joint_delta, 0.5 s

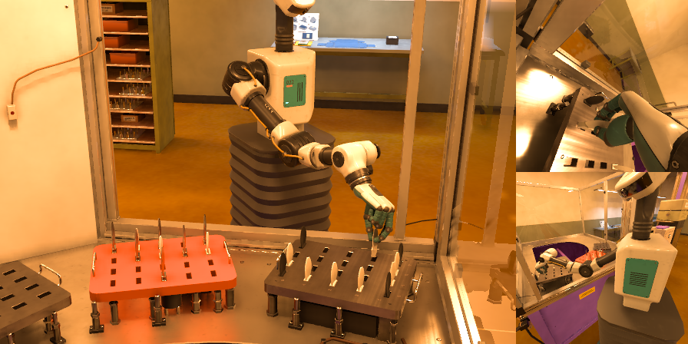R joints 52 -13 56 -9 -65 -28, 711 -116 158, 20 -26 -94, 87 48 5, 2, tips 15 38 124, 23 54 126, 7 55 125, -11 43 56, -22 42 51. Torso joints 460. Base. Camera 1881 -1033 879, -84 41 -35, 44 90 0

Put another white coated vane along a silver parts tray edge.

R483495494470545500498t502514495i499493497m499495498r500500499l500500500 B500500500
